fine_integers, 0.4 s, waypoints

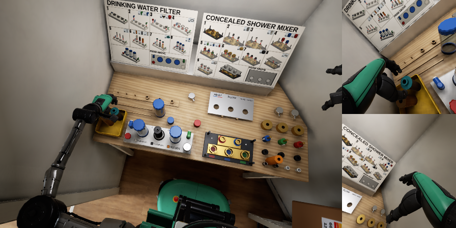R 586 -208 465, 21 0 -98, 98 0 21, 96, tips 15 -12 123, 21 106 124, 4 106 125, -13 107 122, -28 104 102. L 442 555 142, -1 0 -100, -100 -7 1, 50, tips 15 -14 125, 23 -79 125, 6 -79 125, -10 -40 66, -22 -39 60. Base. Camera 204 191 1023, 30 9 -95, 25 -97 -1
58551,-20758,46524,21105,21109,2158,9600,1497,-1196,12309,2110,10566,12424,396,10620,12530,-1254,10670,12162,-2815,10437,10222,44182,55521,14179,22891,-21435,-71,4998,1517,-1437,12477,2350,-7927,12546,618,-7942,12537,-1022,-4027,6595,-2173,-3878,5956,0,0,0

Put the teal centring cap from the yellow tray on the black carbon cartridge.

58517,-20784,46544,21105,21109,2160,9600,1493,-1193,12310,2112,10562,12425,394,10616,12531,-1256,10666,12164,-2816,10434,10224,44189,55519,13732,22929,-21456,-73,4990,1537,-1463,12477,2348,-7943,12548,665,-7929,12534,-1024,-4030,6608,-2149,-3878,5960,10,2,-2
